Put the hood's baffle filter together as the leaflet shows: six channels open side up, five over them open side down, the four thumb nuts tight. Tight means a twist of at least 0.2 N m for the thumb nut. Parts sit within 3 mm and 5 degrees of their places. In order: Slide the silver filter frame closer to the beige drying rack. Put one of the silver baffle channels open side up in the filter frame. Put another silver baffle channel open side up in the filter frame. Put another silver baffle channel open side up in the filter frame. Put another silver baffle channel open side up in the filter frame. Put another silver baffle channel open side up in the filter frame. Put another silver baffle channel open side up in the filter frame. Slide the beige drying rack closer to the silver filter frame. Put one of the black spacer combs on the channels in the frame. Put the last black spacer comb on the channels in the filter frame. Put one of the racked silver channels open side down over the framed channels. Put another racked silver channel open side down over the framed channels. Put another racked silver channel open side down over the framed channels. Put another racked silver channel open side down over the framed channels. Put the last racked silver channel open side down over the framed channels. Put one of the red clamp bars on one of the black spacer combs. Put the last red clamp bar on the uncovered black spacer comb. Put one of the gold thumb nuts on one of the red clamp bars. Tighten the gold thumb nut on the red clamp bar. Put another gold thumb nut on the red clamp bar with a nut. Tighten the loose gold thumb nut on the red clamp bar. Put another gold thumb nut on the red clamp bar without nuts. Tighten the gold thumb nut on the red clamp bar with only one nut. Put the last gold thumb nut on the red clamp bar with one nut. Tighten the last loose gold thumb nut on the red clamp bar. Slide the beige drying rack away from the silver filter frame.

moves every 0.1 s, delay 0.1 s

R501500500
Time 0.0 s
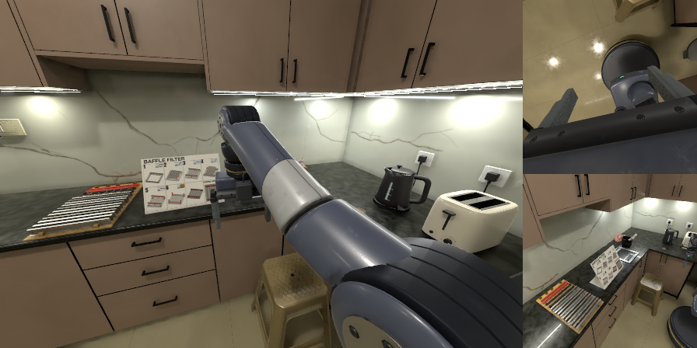C521 R490567338500600500598500522110e530534268 E487522

E504510
E515535
E528567
E538591
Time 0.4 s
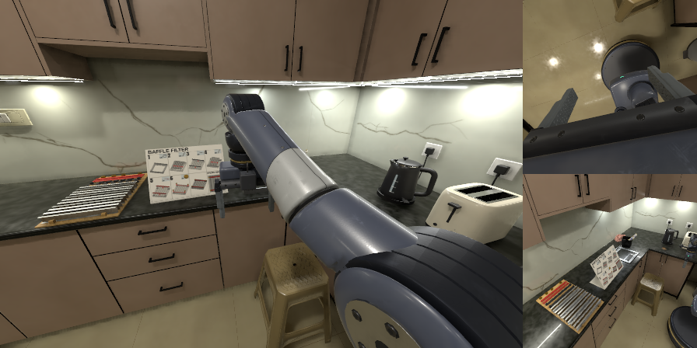C526 R494565339500600500598500518110e531532268 E489527

E541597
E535582
E522551
hold
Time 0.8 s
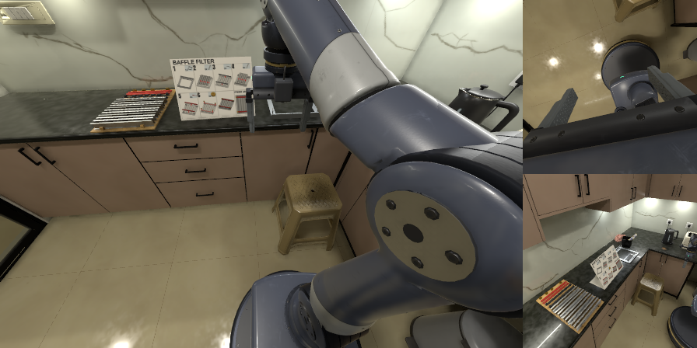C546 R511557342500600500600500504110e537525266 E498547

hold
hold
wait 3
R500499500
R500497500
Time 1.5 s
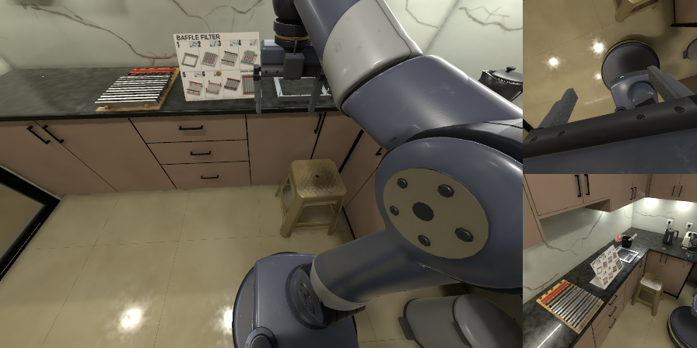C551 R515555343500600500600500500110e538523266 E500552

R501493500e500493500
R501489499e500487499
R501485499e500483499
R500481500e500481500
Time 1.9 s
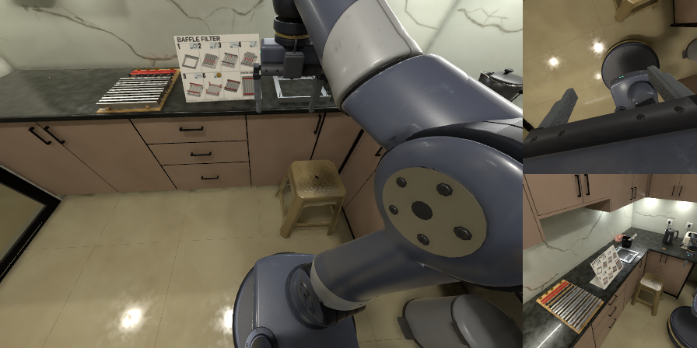C551 R515555343500600500600500500110e538523266 E500552

R501477500e500479501
R501475500e500479501
R501474500e500479501
R500478500e500480501
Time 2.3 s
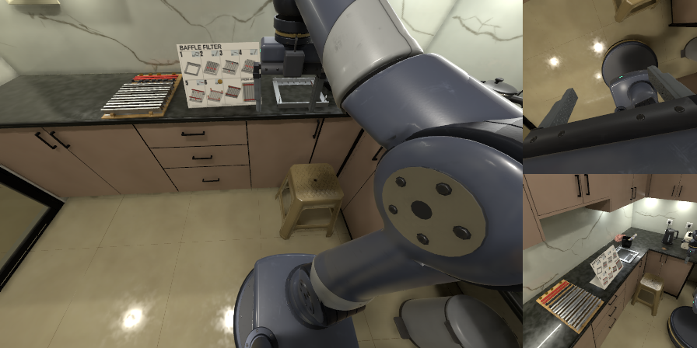C551 R515554343500600500600500500110e538523267 E500552

R500479499e500480500
R501480499e500480500
R501479500e500480500
R501480500e500480500
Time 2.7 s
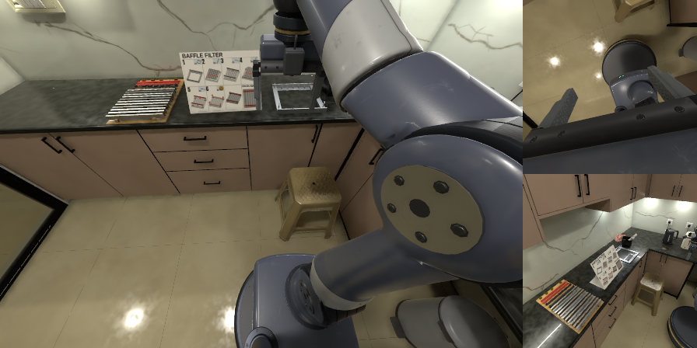C551 R515554343500600500600500500110e538522267 E500552

R501480500e500480500
R501480499e500480499
R501480499e500480499
R500481500e500480500
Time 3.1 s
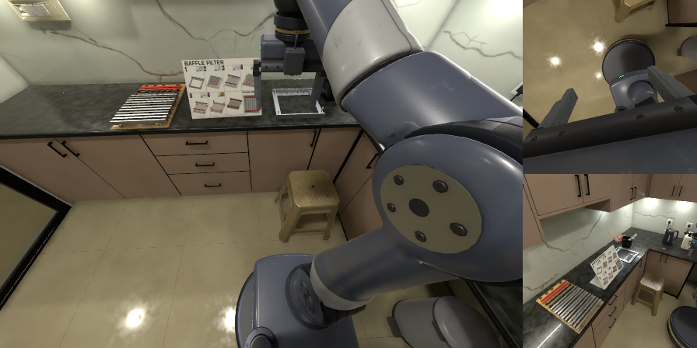C551 R515554343500600500600500500110e538523267 E500552

R500479500e500480500
R501480500e500480500
R501480500e500480499
R501480500e500480500
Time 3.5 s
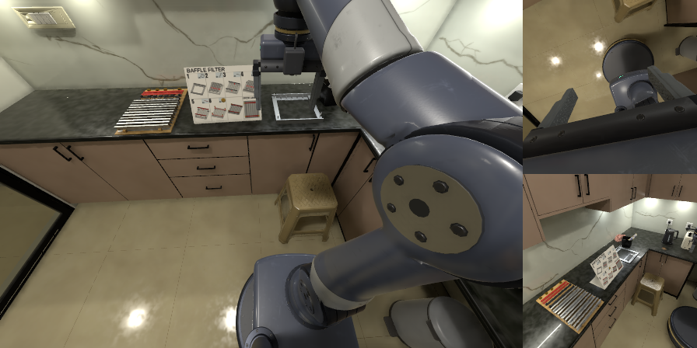C551 R515554343500600500600500500110e538523267 E500552

R501479499e500480500
R501480499e500480499
R501480500e500480500
R501480500e500480500
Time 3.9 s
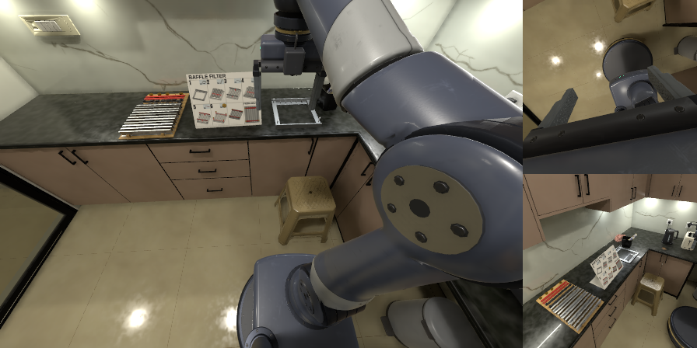C551 R515554343500600500600500500110e538523267 E500552

R501479500e500480500
R500480499e500480500
R500481499e500480500
R501481500e500480500
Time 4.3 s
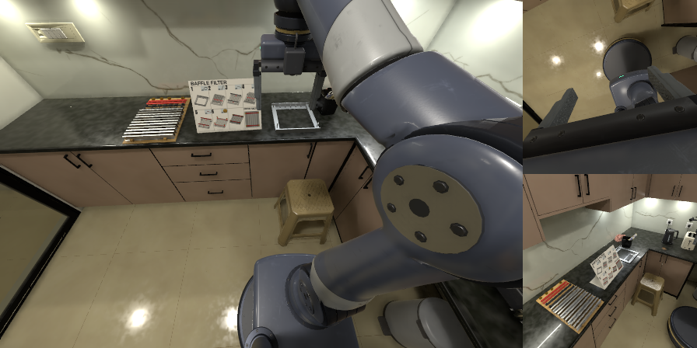C551 R515553343500600500600500500110e538522267 E500552

R501480500e500480500
R501480500e500479500
R501483499e500479498
R501487499e501482498
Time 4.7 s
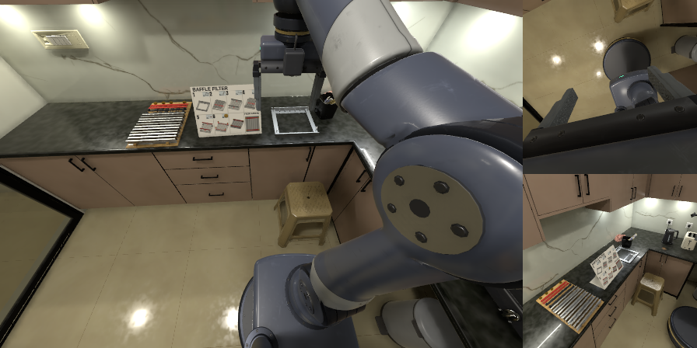C551 R515554343500600500600500500110e538523267 E500552

R501491500e500488499
hold
R501498500
hold
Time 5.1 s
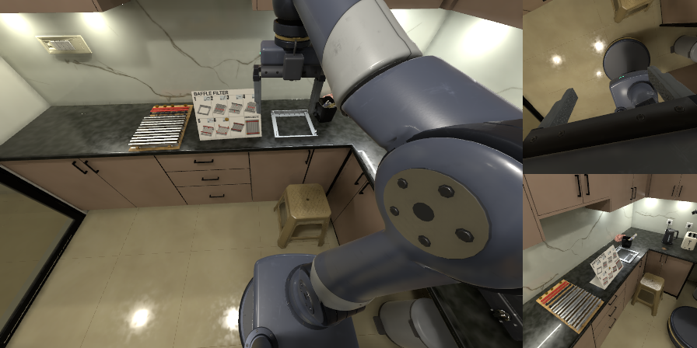C551 R515556343500600500600500500110e538523266 E500552

hold
hold
hold
B504504500
B510511501
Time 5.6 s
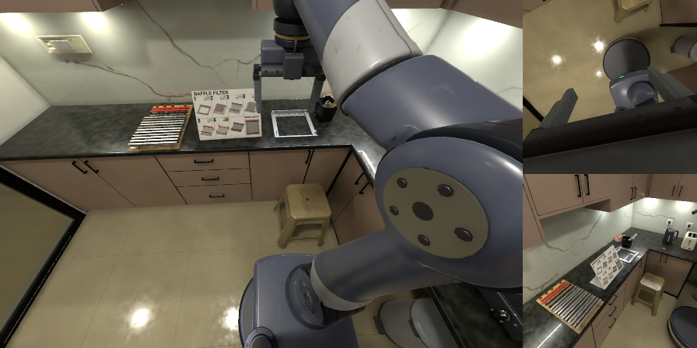C551 R515555343500600500600500500110e538523266 E500552

B516518502
B522524502
B528530503
B532535503
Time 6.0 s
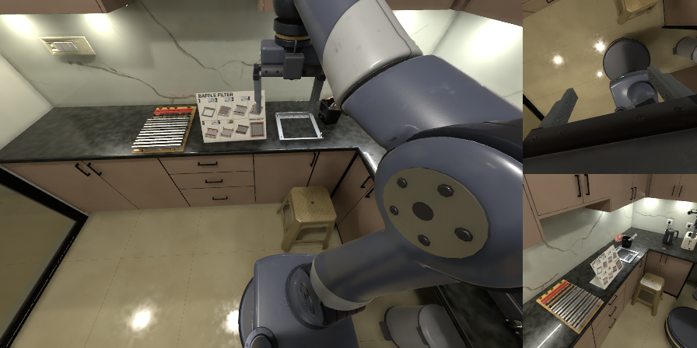C551 R515555343500600500600500500110e540523265 E500552

B536540504
B540544504
B544547504
B545548504
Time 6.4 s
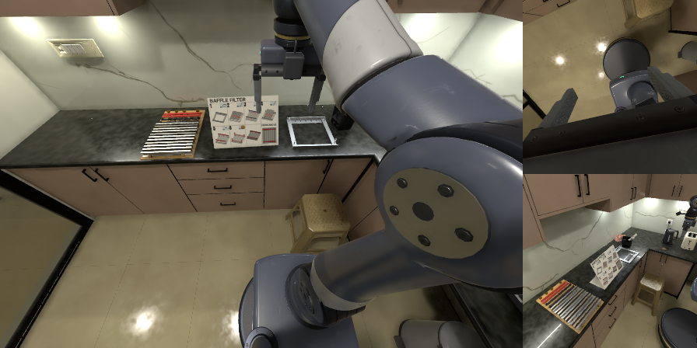C551 R515555343500600500600500500110e541523264 E500552

B545550505
B546550505
B546550504
B545549504
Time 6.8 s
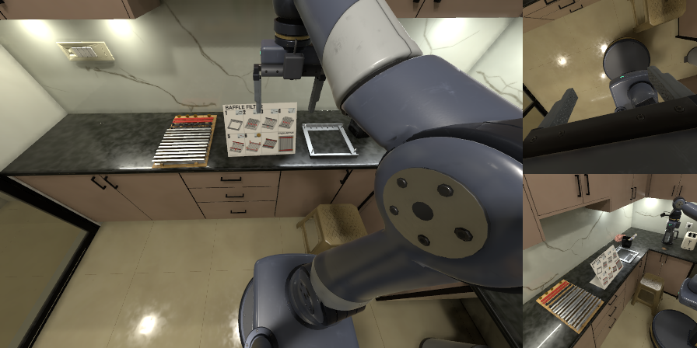C551 R515555343500600500600500500110e538523266 E500552

B543547504
B539543504
B537540504
B532535503
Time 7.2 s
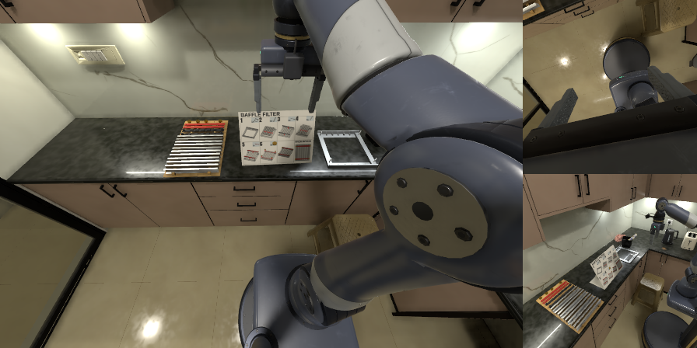C551 R515555343500600500600500500110e541523264 E500552

B528530503
B522524502
B516517502
B509510501
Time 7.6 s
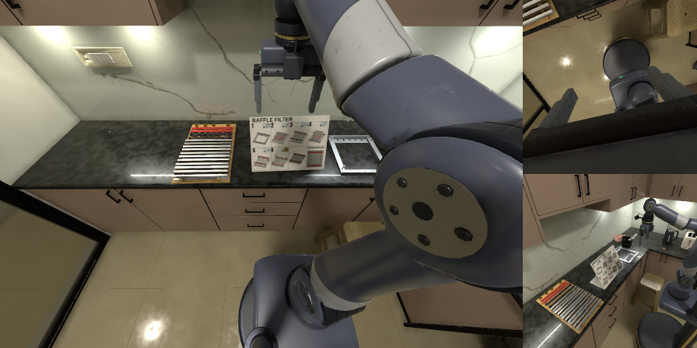C551 R515555343500600500600500500110e539523266 E500552

B505504500
B508500500
B519498500
B532497500
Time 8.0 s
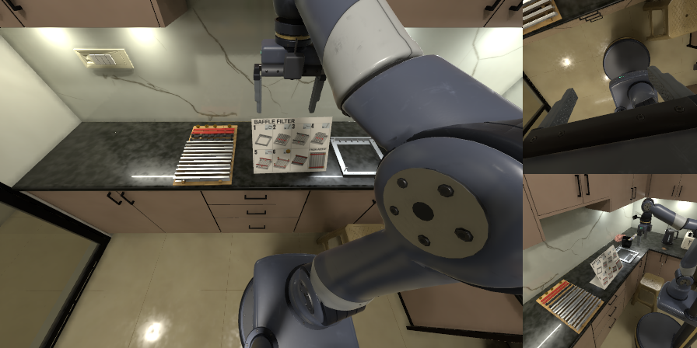C551 R515555343500600500600500500110e538523267 E500552

B543496500
B553495499
B558495499
R501500501 B561495500
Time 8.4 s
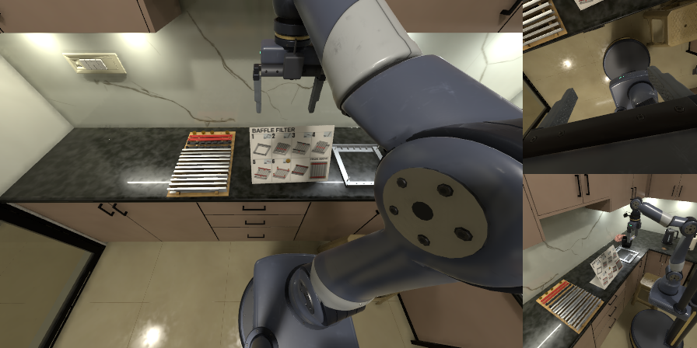C551 R515555343500600500600500500110e538523263 E500552

B561495500
B557495499
B548495499
B539496500
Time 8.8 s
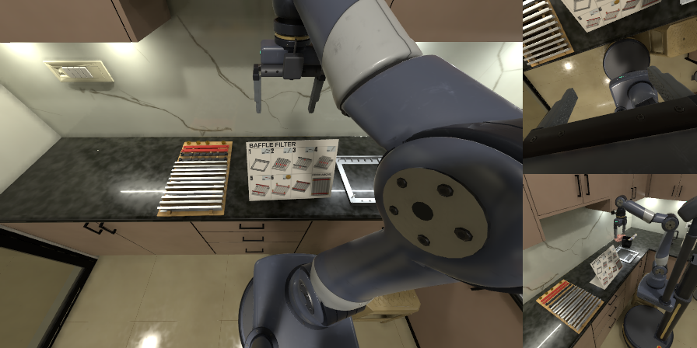C551 R515556343500600500600500500110e538523263 E500552

B527497500
B515499500
hold
hold
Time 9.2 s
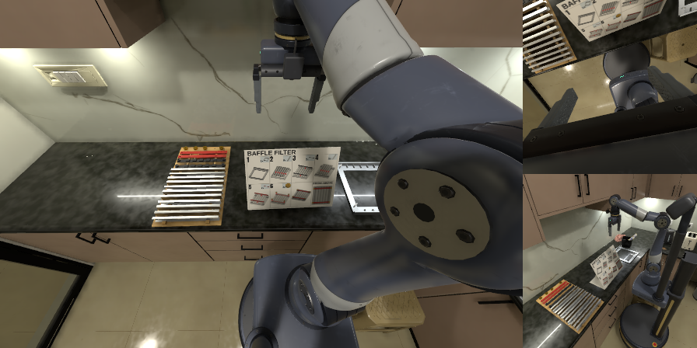C551 R515555343500600500600500500110e538523265 E500552

hold
hold
hold
hold
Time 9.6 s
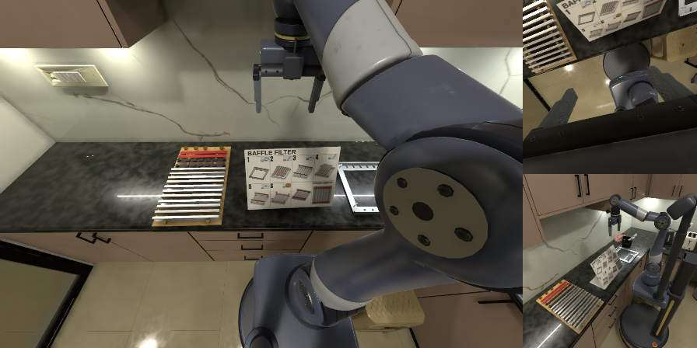C551 R515555343500600500600500500110e538523266 E500552

R502501500500500500460
R510507501500500500460
R520514502500500500460
R530525504500500500460
R537535506500500500460
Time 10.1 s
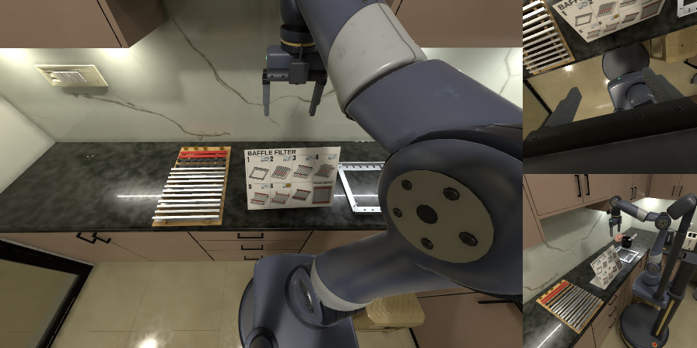C551 R519559344500600500600500500092e539523265 E500552

R539538507500500500460
R539539508
R539539508
R539540507
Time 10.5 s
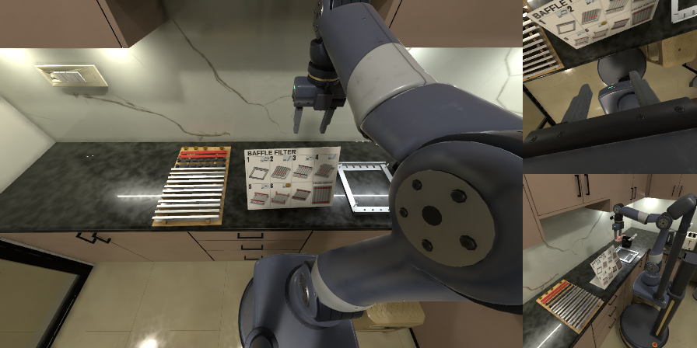C551 R535575347500600500600500500056e540523263 E500552

R539540507
R538541508
R538541507
R538542505
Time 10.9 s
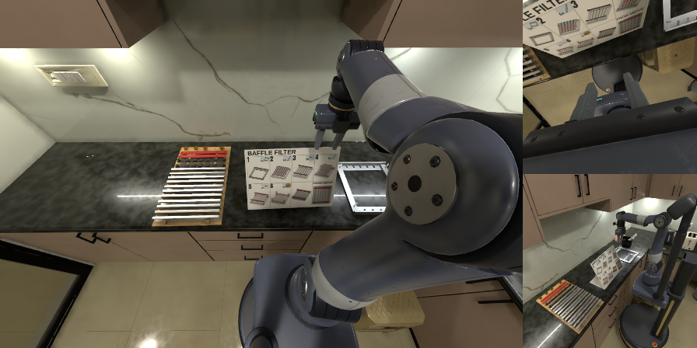C551 R552593350500600500600500500043e540523268 E500552

R538543504
R536542504
R535542505
R535541505
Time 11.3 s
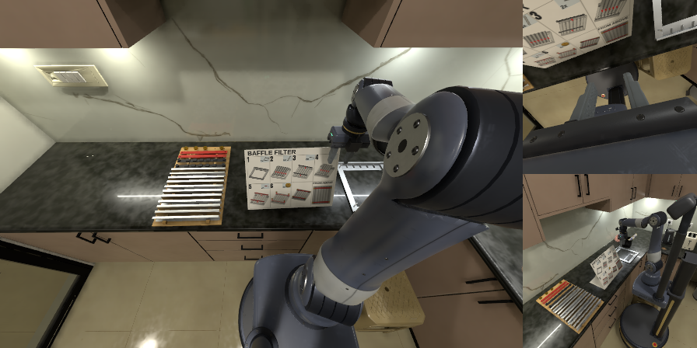C551 R568612352499600499600501500043e544525277 E500552

R536542505
R536543506
R535542507
R534543507
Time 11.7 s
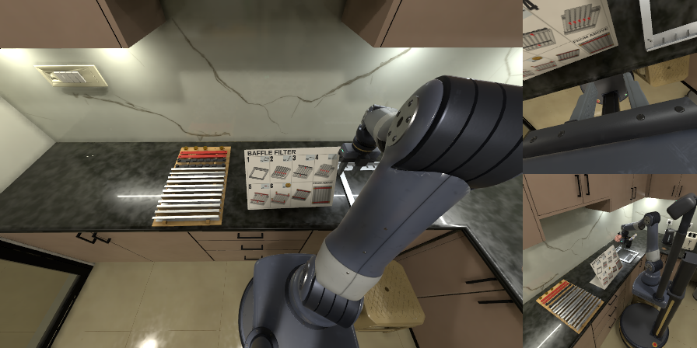C551 R582628354500600499600500500043e553528289 E500552

R534543507
R534544507
R533544506
R532544505
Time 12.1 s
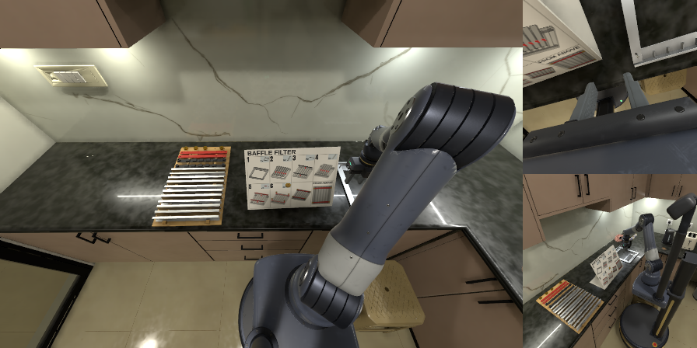C551 R596647357500600499600500500043e564537302 E500552

R531543505
R528541505
R520531504
R511519502
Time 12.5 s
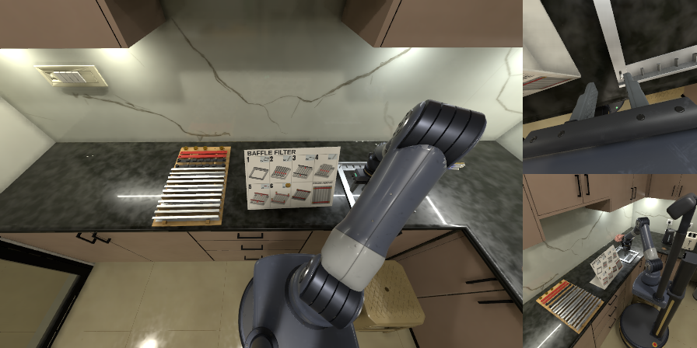C551 R612668359500600499600500500043e577549312 E500552

R505508500
hold
R500499500
hold
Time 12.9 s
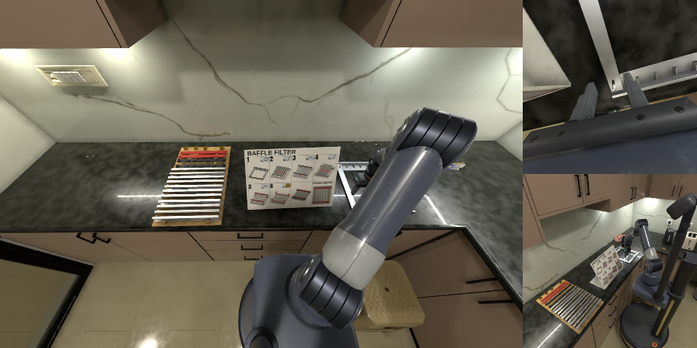C551 R615674360500600500600500500043e580553315 E500552

hold
hold
hold
R499499499
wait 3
R500506500500499500500
R501514502
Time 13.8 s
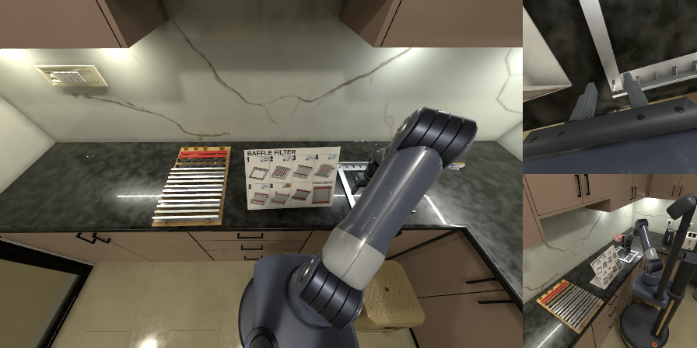C551 R615674360500600500600500500043e580553315 E500552

R502523503
R502530503
R500531502
R498528500
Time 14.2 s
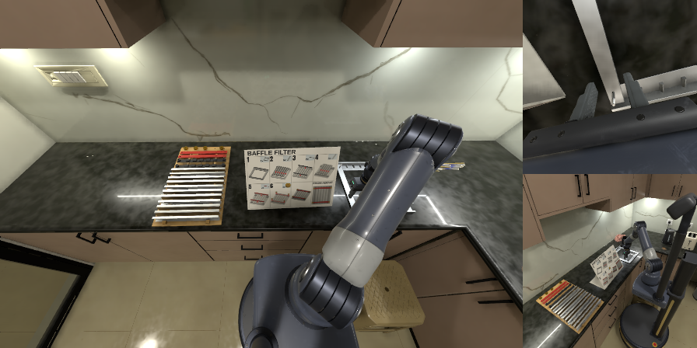C551 R616685362500600499600500501043e583559319 E500552

R498522500
R499515500
R500507500
R500502499
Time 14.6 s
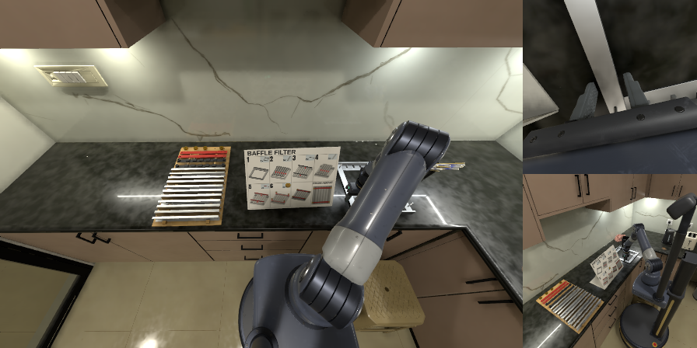C551 R615694362500600499600500501043e586566323 E500552

hold
R500499499501500500460
R500499500501500500460
R500499499500500500460
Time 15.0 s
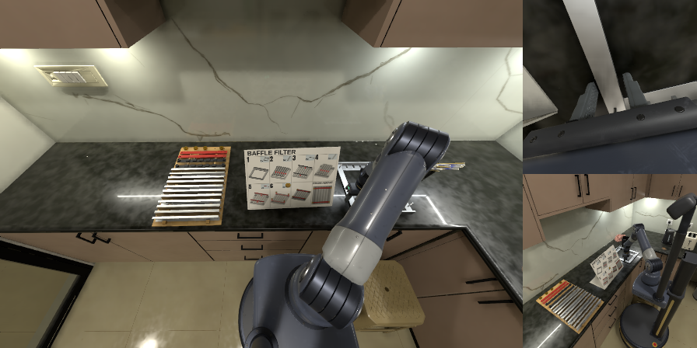C551 R615694362500600500600500501037e586566323 E500552

hold
hold
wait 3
R495499492
R491499485
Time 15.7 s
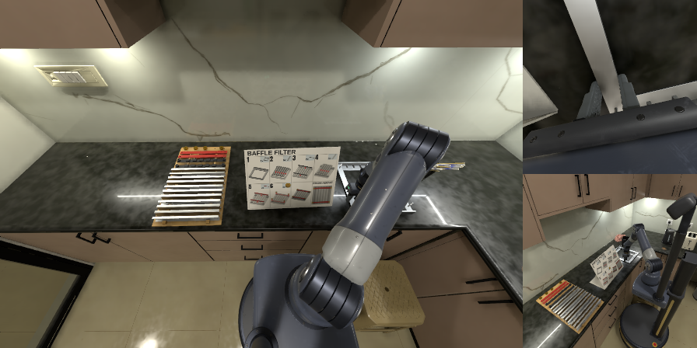C551 R615694362500600500600500501028e586566323 E500552

R489500481
R490500481
R490500480
R489500479
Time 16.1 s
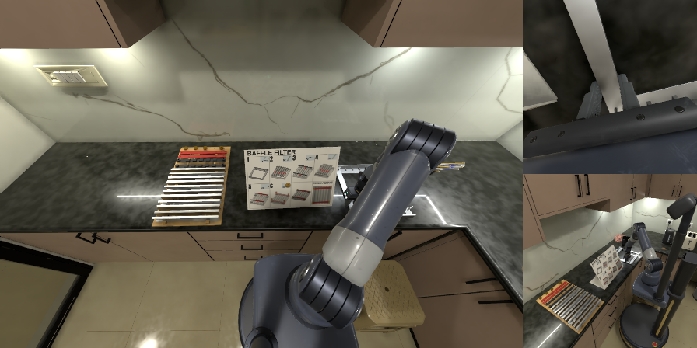C551 R612694356500600500600500502028e585563321 E500552

R489500479
R490500481
R489500480
R489500480
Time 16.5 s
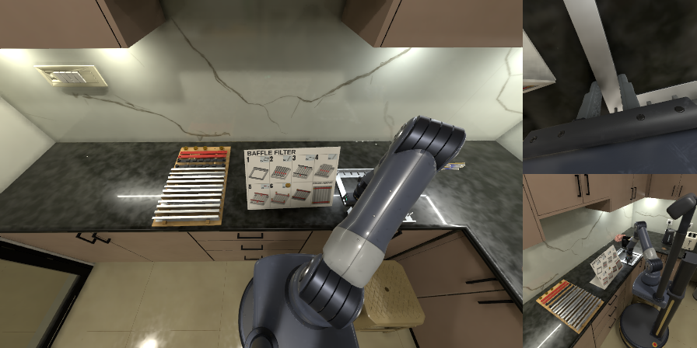C551 R608694348500600501600500502028e585559318 E500552

R489500480
R490500480
R489500480
R488500480
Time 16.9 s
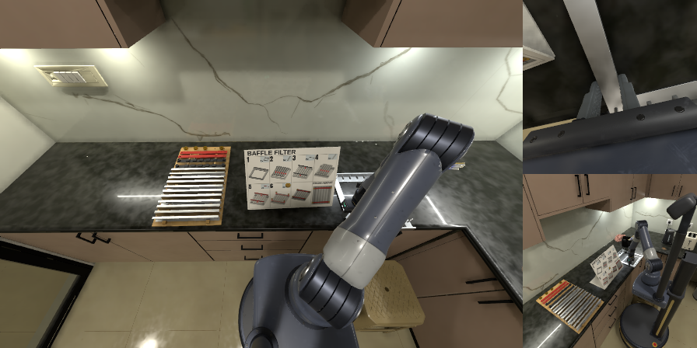C551 R604694341500600500600500502028e584557316 E500552

R489500480
R490500483
R493500489
hold
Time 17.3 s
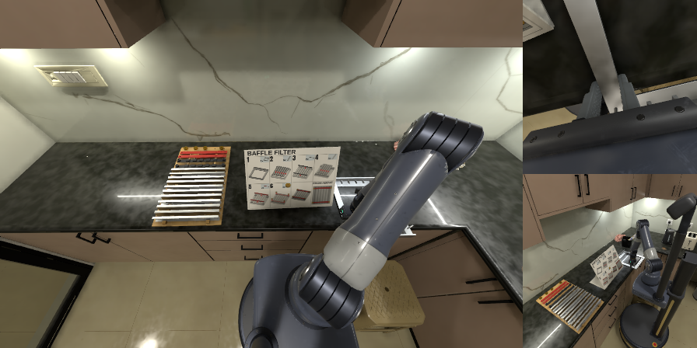C551 R600694333500600501600500502028e584554314 E500552

hold
hold
R500500499500501500514
R500500499500501500512
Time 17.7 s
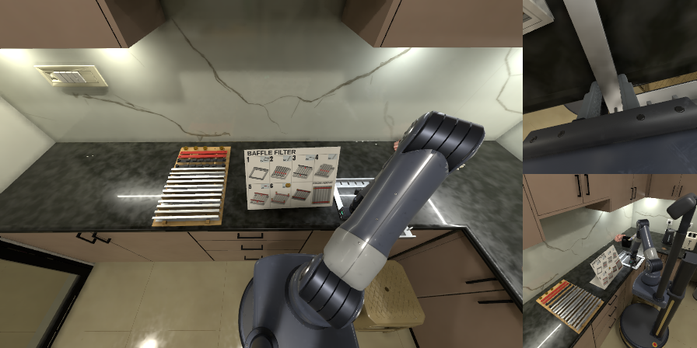C551 R599694331500600500600500502029e584554314 E500552

hold
hold
R500495500
R501487499
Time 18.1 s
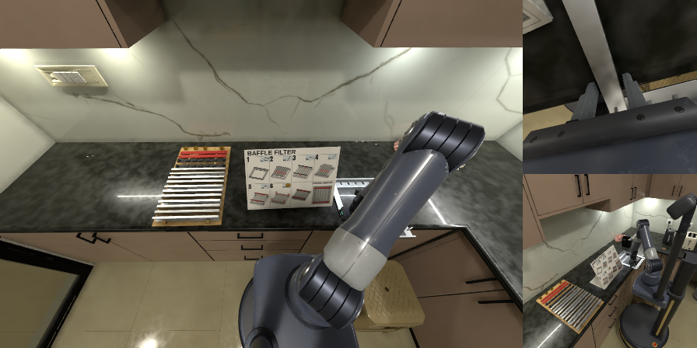C551 R599694331500600500600500501040e584554314 E500552

R501477499
R501468499
R500470499
R500478499
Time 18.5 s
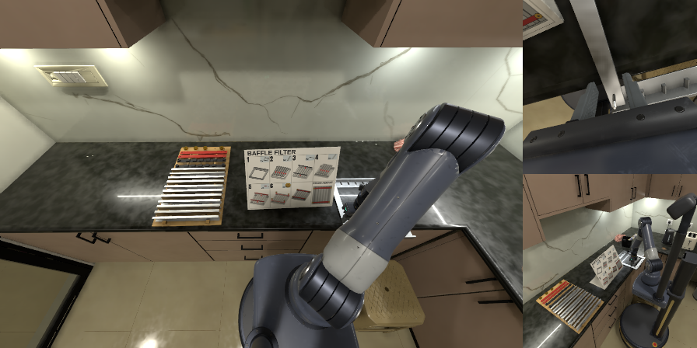C551 R599683331500600501600500501040e580547308 E500552

R500489500
R500496500
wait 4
R500500500
hold
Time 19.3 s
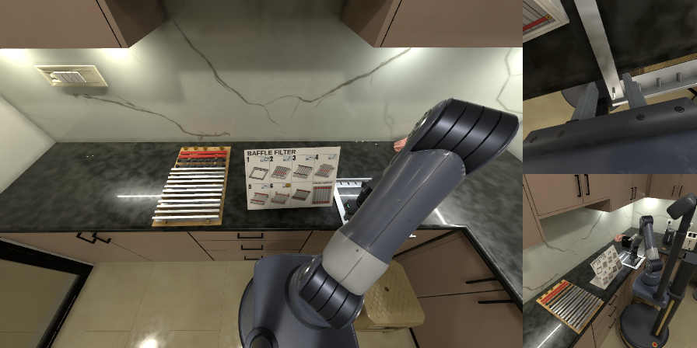C551 R599679331500600500600500501040e576543305 E500552

hold
R489497500500497500479
R475494500500493500500
R460492500500489500500
R451492500500486500500
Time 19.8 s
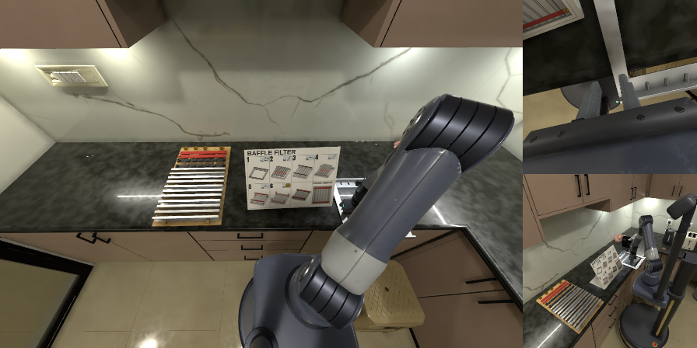C551 R592677331500600500600500508025e573542305 E500552

R446493502500485500500
R446494503500485501500
R447495503500485501500
R446496502500485501500
